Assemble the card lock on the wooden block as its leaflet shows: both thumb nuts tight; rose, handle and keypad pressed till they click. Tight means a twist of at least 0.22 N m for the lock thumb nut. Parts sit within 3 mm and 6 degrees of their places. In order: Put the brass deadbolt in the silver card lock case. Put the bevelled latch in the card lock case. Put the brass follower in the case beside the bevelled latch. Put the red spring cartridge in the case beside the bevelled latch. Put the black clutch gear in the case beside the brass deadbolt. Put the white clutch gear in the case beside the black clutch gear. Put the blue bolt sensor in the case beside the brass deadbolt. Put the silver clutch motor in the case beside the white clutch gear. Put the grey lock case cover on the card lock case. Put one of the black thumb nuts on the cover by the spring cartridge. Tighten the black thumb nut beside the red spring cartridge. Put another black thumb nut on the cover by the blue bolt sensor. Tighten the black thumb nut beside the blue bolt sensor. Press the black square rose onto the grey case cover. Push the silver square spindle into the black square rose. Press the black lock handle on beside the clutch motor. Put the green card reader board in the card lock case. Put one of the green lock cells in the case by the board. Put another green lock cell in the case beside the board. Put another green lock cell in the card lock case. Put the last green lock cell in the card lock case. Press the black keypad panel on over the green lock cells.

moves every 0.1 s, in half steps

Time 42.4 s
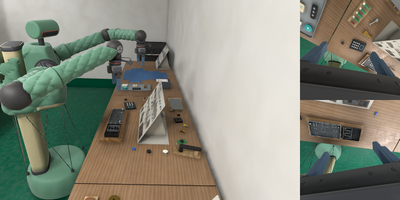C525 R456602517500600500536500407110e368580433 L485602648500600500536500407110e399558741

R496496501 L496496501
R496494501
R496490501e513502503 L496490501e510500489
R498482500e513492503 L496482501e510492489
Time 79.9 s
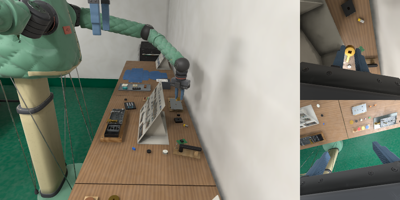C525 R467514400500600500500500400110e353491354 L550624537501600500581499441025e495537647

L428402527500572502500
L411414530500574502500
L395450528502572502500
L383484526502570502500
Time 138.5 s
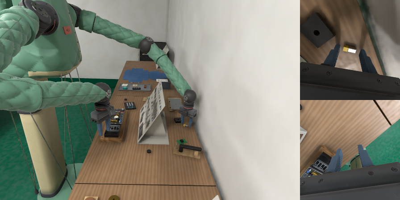C525 R449640458500600500446500416040e391539356 L570681544500600500577500436050e494558623

L498508502
hold
hold
L498496502500500500460
L498496502500500500460
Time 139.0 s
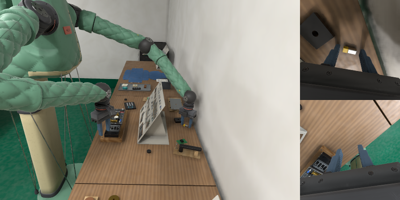C525 R449640458500600500446500416040e391539356 L570682544500600500577500436050e494559622

L498496502500500500460
L498496502500500500466
hold
hold
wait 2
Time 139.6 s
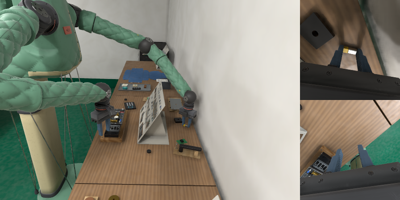C525 R449640457500600500446500416040e391539356 L570682544500600500577500436033e494559622

L498484502
L495466503
L491440504
L484418509
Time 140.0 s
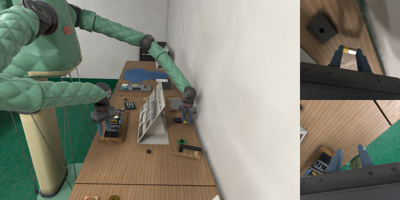C525 R449640457500600500446500416040e391539356 L569676544500600500577500436033e495554626

L476396510
L469384512500498500500e510428545
L463378513500494500500e508426544
L459382514500488502500e501432545
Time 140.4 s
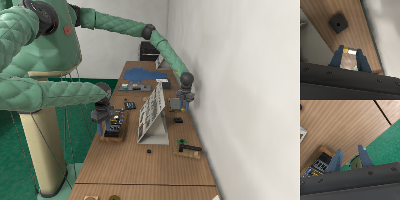C525 R449640458500600500446500416040e391539356 L562649547501600500579499439033e497537639

L454382516500470502500e497434546
L450386515500452502500e496438540
L444388516500446502500e492438543
L435392518500444502500e487442546
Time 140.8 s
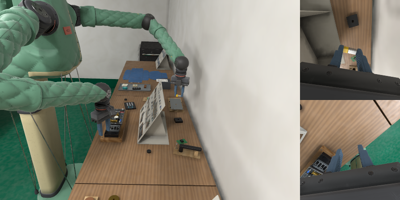C525 R449640457500600500446500416040e391539356 L553628549501600500593499464033e495521652

L423400520500444502500e485448544
Re509504504 L411412519500444502500e483452544
L397436519500444502500e482466541
Re506508503 L388456521500444502500e480476541
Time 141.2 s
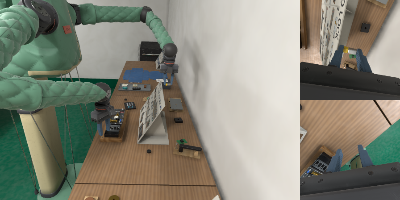C525 R449640458500600500446500416040e391538356 L531608554501600500600499510033e490509664

L384486518500444502500
L377512515500442502500
L386532512500446502500
L388554511500444502500e496540509
